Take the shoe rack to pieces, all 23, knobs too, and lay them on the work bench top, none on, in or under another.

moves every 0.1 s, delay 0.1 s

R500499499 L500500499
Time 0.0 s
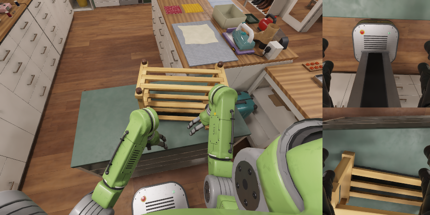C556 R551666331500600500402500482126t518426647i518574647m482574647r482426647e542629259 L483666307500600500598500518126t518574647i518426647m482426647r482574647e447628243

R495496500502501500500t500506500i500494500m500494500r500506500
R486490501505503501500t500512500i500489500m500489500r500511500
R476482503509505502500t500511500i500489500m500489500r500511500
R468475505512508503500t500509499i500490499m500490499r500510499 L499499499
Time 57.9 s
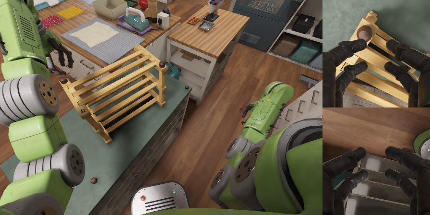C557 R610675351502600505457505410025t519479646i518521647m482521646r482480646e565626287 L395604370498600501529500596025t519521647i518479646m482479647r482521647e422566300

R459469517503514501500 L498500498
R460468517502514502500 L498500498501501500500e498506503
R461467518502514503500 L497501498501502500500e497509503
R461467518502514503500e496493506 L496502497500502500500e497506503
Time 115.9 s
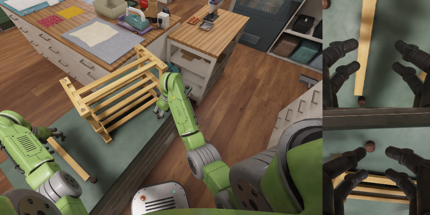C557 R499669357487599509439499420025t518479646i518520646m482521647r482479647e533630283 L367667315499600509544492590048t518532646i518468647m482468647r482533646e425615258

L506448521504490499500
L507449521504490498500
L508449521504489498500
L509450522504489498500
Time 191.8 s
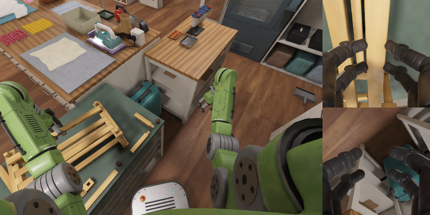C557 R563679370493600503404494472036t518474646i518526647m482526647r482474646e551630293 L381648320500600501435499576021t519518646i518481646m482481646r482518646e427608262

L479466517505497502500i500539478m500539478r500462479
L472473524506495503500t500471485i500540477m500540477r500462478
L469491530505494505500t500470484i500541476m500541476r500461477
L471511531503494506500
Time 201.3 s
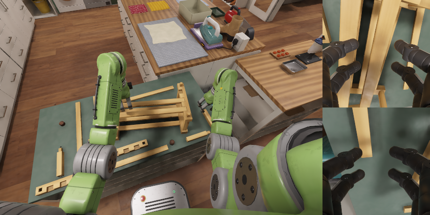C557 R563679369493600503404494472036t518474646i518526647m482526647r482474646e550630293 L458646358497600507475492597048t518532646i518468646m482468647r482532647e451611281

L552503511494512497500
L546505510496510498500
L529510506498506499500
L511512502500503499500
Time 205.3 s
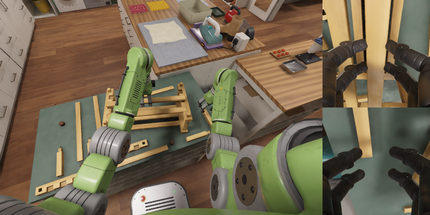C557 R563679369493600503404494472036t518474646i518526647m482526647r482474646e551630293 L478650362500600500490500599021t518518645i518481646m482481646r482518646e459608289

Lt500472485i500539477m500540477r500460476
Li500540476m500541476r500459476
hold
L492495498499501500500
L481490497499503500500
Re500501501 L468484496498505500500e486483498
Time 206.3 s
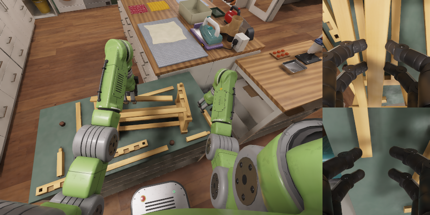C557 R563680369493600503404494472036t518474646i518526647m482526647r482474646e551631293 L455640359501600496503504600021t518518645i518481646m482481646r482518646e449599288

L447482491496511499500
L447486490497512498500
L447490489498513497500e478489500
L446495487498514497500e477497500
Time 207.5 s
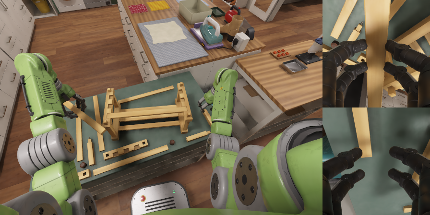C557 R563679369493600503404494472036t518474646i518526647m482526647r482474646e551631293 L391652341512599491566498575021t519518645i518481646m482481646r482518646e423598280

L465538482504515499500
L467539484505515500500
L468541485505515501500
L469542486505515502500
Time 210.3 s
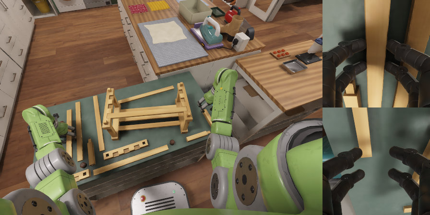C557 R563679369493600503404494472036t518474646i518526647m482526647r482474646e551631293 L364698331500600499594500533026t519521646i518478647m482478647r482521647e414619274

Lt500505500i500496500m500495500r500506500
Li500496500m500496500r500505500
Lt500503501i500497500
hold
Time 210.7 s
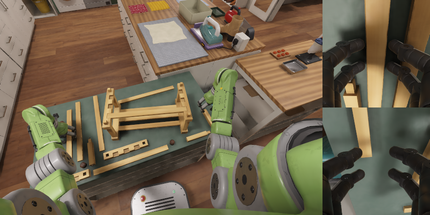C557 R563679369493600503404494472036t518474646i518526647m482526647r482474646e551631293 L364698331500600499594500533036t519526646i518474646m482474646r482526646e414619274

hold
hold
L500488499t500506500i500494500m500494500r500506500
L502475500500499500500
L508465502500494500500
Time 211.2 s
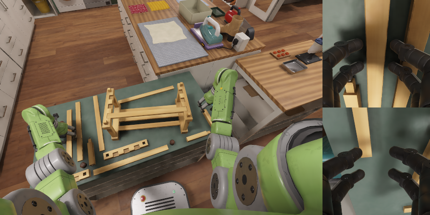C557 R563679369493600503404494472036t518474646i518526647m482526647r482474646e551631293 L364693331500600500594500533044t519530647i518470646m482470646r482530647e415618273

L517461504499488500500
L527460508498485500500
L534460511498484499500
L538462512499484499500
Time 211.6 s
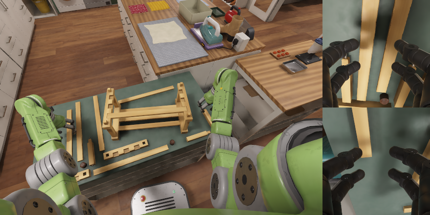C557 R563679370493600503404494472036t518474646i518526647m482526647r482474646e551631293 L372678334500600499587501549048t519532647i518468646m482468646r482532646e420614273

L540463513499485499500
L541464512499485499500
L541465512499484499500
L543467512499484499500
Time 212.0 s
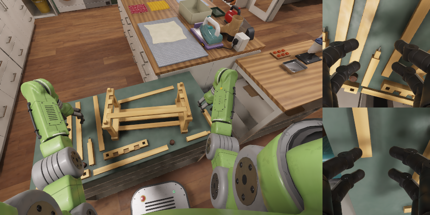C557 R563679369493600503404494472036t518474646i518526647m482526647r482474646e551631293 L391661340500600499572501569048t519532647i518468646m482468646r482532646e427610273

L544469512499485499500
L546471512500485500500
L548474511500484500500
L550477509500484499500
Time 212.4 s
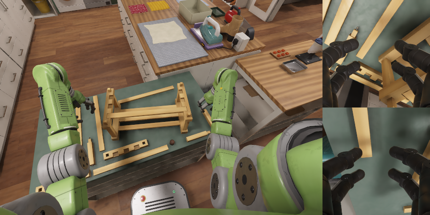C557 R563679369493600503404494472036t518474646i518526647m482526647r482474646e551631293 L408650344500600499557501582048t519532647i518468646m482468646r482532646e434606275

L550480508500485499500
L552484506500485500500
L553487505500485500500
L554491503501485499500
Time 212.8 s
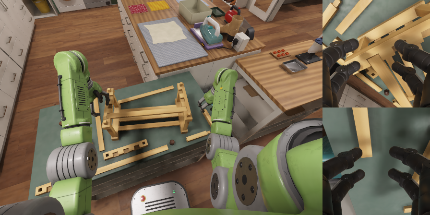C557 R563679369493600503404494472036t518474646i518526647m482526647r482474646e551631293 L432642348500600499535501594048t519532647i518468646m482468646r482532646e441603276

L554495502501486499500
L554500500500487499500
L554502499500487499500
L553506498500487500500e518504503
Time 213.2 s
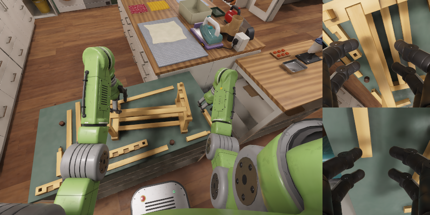C557 R563679369493600503404494472036t518474646i518526647m482526647r482474646e551631293 L453641349500600500518500598048t519532647i518468646m482468646r482532646e449605277

L552510497500487500500e518503501
L550515496500486499500e517504499
L543518495501486499500e515505499
L526517496501490499500e509506498
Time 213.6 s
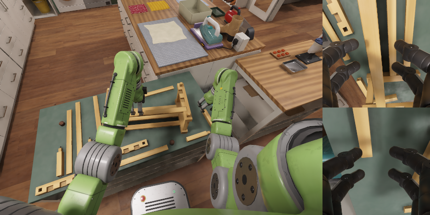C557 R563679369493600503404494472036t518474646i518526647m482526647r482474646e550631293 L477647348499600500495500600048t519532647i518468646m482468646r482532646e456607277

Re500497502 L509514497500495499500
L500508499500498499500
hold
L499500499
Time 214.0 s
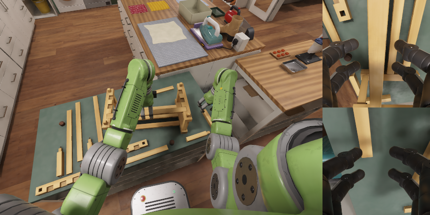C557 R563680369493600503404494472036t518474646i518526647m482526647r482474646e550631293 L479652348500600500490500599048t519532647i518468646m482468646r482532646e457609276

hold
hold
hold
L498500498
hold
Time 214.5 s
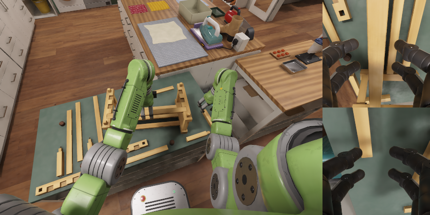C557 R563680369493600503404494472036t518474646i518526647m482526647r482474646e550631293 L479652347500600500490500600048t519532647i518468646m482468646r482532646e457609276

hold
hold
L499504498t500494500i500505500m500505500r500495500
L499508498t500489500i500511500m500511500r500489500
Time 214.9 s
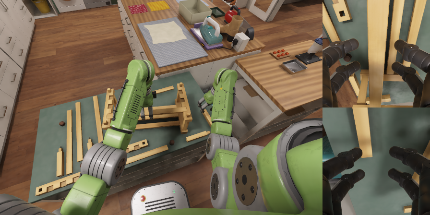C557 R563680369493600503404494472036t518474646i518526647m482526647r482474646e551631293 L479652347500600500490500600046t519531647i518469646m482469646r482531646e457609276

L499510499t500488500i500511500m500512500r500488500
L499510499t500489500i500511500m500512500r500488500
L499506499t500498500i500504500m500505500r500495500
Lt500498500i500501500m500501500r500499500
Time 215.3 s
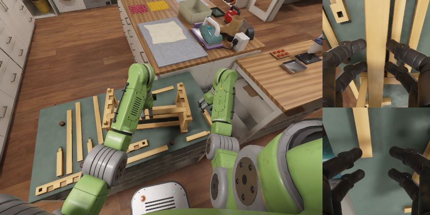C557 R563680369493600503404494472036t518474646i518526647m482526647r482474646e551631293 L479656347500600500490500600025t519521647i518479647m482479647r482521647e457612276

Lt500487494i500517493m500517493r500483493
Lt500475488i500532484m500533483r500467483
Lt500468482i500542475m500542474r500458474
Lt500469484r500459476
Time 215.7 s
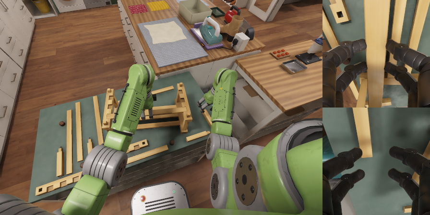C557 R563680369493600503404494472036t518474646i518526647m482526647r482474646e551631293 L479656347500600500490500600021t519518646i518481646m482481646r482518646e457612275

Lt500470484r500460476
L499494498
L499488498
L500484499
L500483499
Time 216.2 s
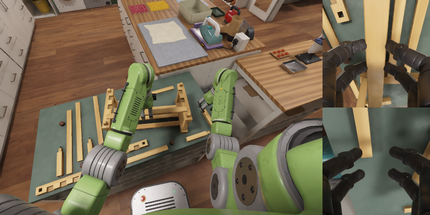C557 R563680369493600503404494472036t518474646i518526647m482526647r482474646e551631293 L479653347500600500490500600021t519518646i518481646m482481646r482518646e457610276

L499488499
hold
hold
hold
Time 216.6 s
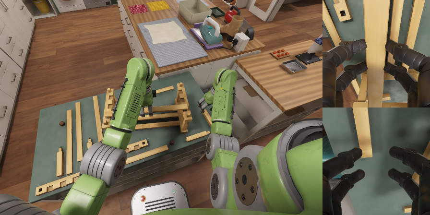C557 R563680369493600503404494472036t518474646i518526647m482526647r482474646e551631293 L479650347500600500490500600021t519518646i518481646m482481646r482518645e457608276

L488492502501497501500
L476483506501493503500
L465477509502489504500
L458475510503486504500
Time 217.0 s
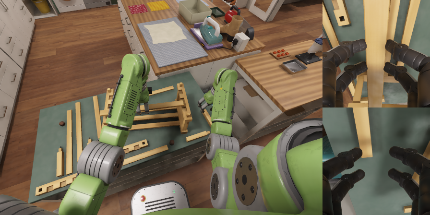C557 R563680369493600503404494472036t518474646i518526647m482526647r482474646e550631293 L470644350497600501481498598021t519518646i518481646m482481646r482518645e455604277

L454475508503484503500
L452477504503483503500
L451482500503482502500
L451487496503482501500
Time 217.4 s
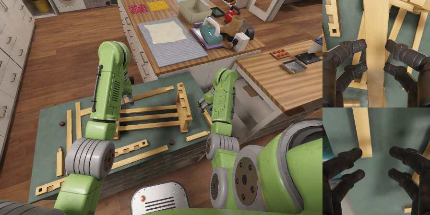C557 R563680369493600503404494472036t518474646i518526647m482526647r482474646e551631293 L450635353493600505458493590021t519518646i518481646m482481646r482518645e449600278

L451492492503482500500e484504495
Re500501502 L451497489502482500500e484508495
L450501487502481499500
L450505485502482498500
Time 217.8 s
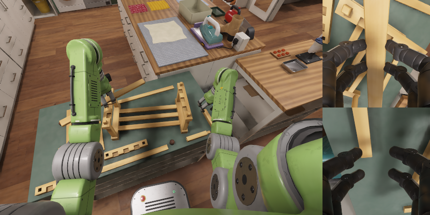C557 R563678369493600503404494472036t518474646i518526647m482526647r482474646e551630293 L430633349492599506435490575021t519518646i518481646m482481646r482518645e442602275

L450510482501482497500
L451512482500482497500
L452515481500483497500
L453517481500483497500
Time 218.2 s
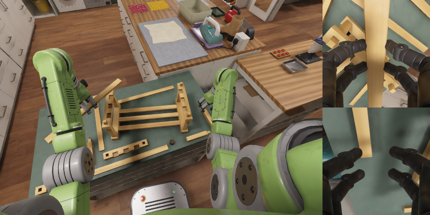C557 R563679369493600503404494472036t518474646i518526647m482526647r482474646e551630293 L409638342496600506417493555021t519518646i518481646m482481646r482518645e434606272

L453520481500484497500e483509494
L454522482500484497500e483506494
Re500499501 L456524483500484497500e483508497
Re500498501 L457526483499485497500e482511499
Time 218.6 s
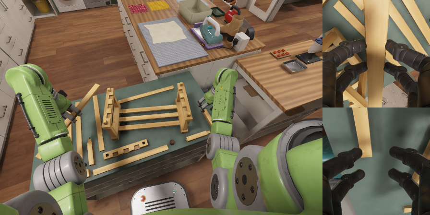C557 R563679370493600503404494472036t518474646i518526647m482526647r482474646e551630293 L389648335500600505406499534021t519518646i518481646m482481646r482518645e427610269

L457528484499485498500
L458529485499485498500
L459530486499485499500
L459532487499485500500
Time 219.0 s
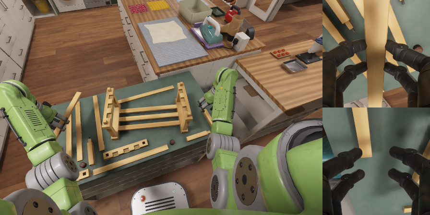C557 R563678369493600503404494472036t518474646i518526647m482526647r482474646e551629293 L369662328504600503401503509021t519518646i518481646m482481646r482518645e418615270

L460533488499485500500
L462534489499485500500
L463536491499485501500
L465537494499484502500
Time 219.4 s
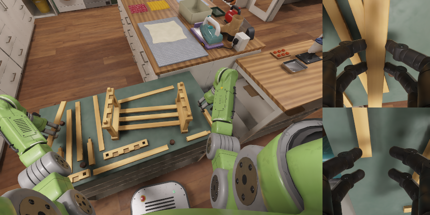C557 R563678369493600503404494472036t518474646i518526647m482526647r482474646e551629293 L354675324504600502401505490021t519518646i518481646m482481646r482518645e409619272

L470537496499483503500
L477535498499484504500
L487532499499489504500
L497527500500495503500
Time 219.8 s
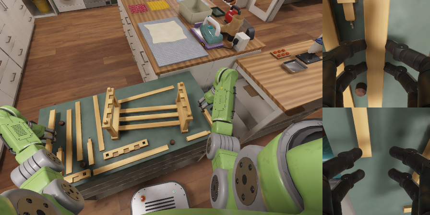C557 R564678369493600503404494472036t518474646i518526647m482526647r482474646e551629293 L344693323501600500405501468021t519518646i518481646m482481646r482518645e403621274

L502519500
L502511500501500501500
hold
hold
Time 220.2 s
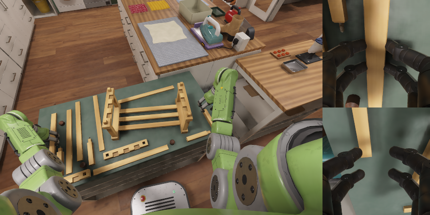C557 R563678369493600503404494472036t518474646i518526647m482526647r482474646e551629293 L344697323500600500406500467021t519518646i518481646m482481646r482518645e403623274

L501499500
hold
Lt500477489i500533483m500533483r500469484
Lt500492497i500512496m500512496r500489496
Lt500501500i500500501m500500501r500500501
Lt500501500i500499500m500499500r500501500
Lt500501500i500499500m500499500r500501500
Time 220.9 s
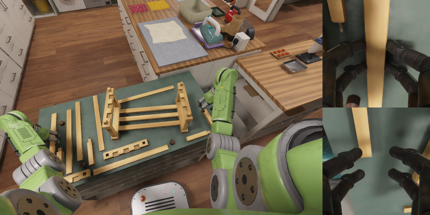C557 R563678369493600503404494472036t518474646i518526647m482526647r482474646e551629293 L344697323500600500406500467025t519520646i518479647m482479647r482520647e403623274

Lt500501499i500498499m500498499r500501499
Lt500505500i500496500m500496500r500504500
Lt500506500i500495500m500495500r500505500
Lt500504500i500497500
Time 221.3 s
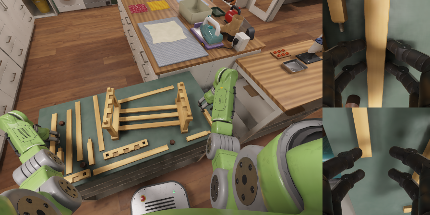C557 R563678369493600503404494472036t518474646i518526647m482526647r482474646e551629293 L344697323500600500406500467031t519523646i518476646m482476646r482523646e403623274

Lt500502500m500498500
hold
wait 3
L502499499
hold
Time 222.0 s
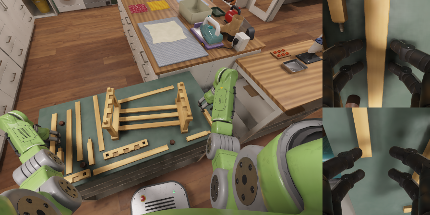C557 R563678369493600503404494472036t518474646i518526647m482526647r482474646e551629293 L344697323500600500406500467036t519526646i518474646m482474646r482526646e403623274

hold
L501499500
hold
Rt500497500i500503500m500503500r500497500e500495501 L501497499t500504500i500496500m500496500r500504500e499493502
R499496499t500492500i500509500m500509500r500491500 L501487499t500509500i500490500m500491500r500510500
R496492499t500488500i500513500m500513500r500488500 L502475500t500512500i500488500m500488500r500512500
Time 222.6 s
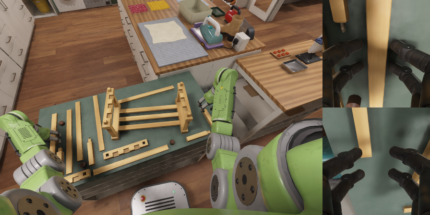C557 R563679370493600503404494472043t518470646i518529647m482529647r482471647e551629293 L344697323500600500406500467044t519531646i518470646m482470646r482530646e403623274

R492487497500501500500r500490500 L512467503499501498500
R490480497499502500500 L524462507499503496500
R489476497499502500500 L535463512499504496500
R489473499499502501500 L543468514499504496500
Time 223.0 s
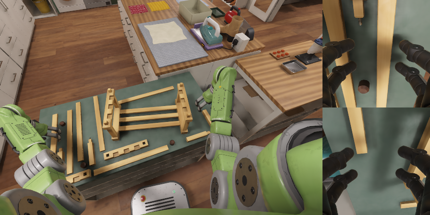C557 R560673369493600503404494474061t518461646i518539647m482538647r482462647e550627293 L351684326503600500405503470061t519539646i518462646m482462646r482538646e408621274

R490471499498503501500 L546471515499503496500
R491471499498503501500 L546471516499503496500
R489471499499503502500e498480505 L546471516499503496500e508495505
R487472499499504502500 L546472516499503497500
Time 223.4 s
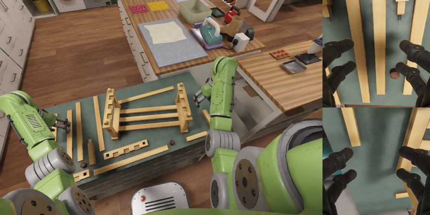C557 R555661369492600502403493478062t518461646i518539647m482539647r482461647e548621295 L370671333507600499404506474062t519539646i518461646m482461646r482539646e416620275

R484474498498504501500 L546473516499504498500
R481478498498503500500 L546473516500504498500
R476481498499503499500 L546473517500503498500
R473485497499503499500 L547475518500503499500
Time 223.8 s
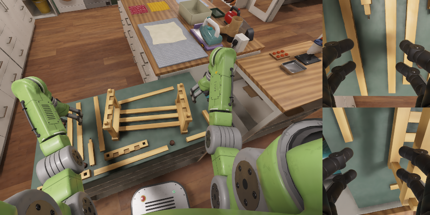C557 R547652369491600500402492483062t518461646i518539647m482539647r482461647e546615296 L389661340509600499403508479062t519539646i518461646m482461646r482539646e423617277

R471490496499503498500 L548477518500503499500
R470495496500502497500 L549478519500503500500
R471500496500502497500 L549481520500504501500
R473503497500502497500 L549486520501504502500
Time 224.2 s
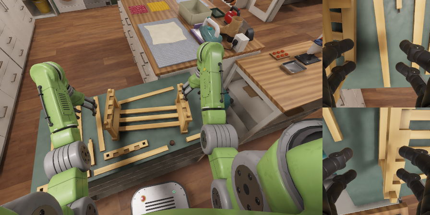C557 R535648367496600500401496487062t518461646i518539647m482539647r482461647e540614295 L409651348508600498402507483062t519539646i518461646m482461646r482539646e431612281

R481507497500502497500 L548494520502504504500
R490510498500502497500 L543502518502504505500
R497509498 L527509511501503504500
R500505499 L511512504501501502500
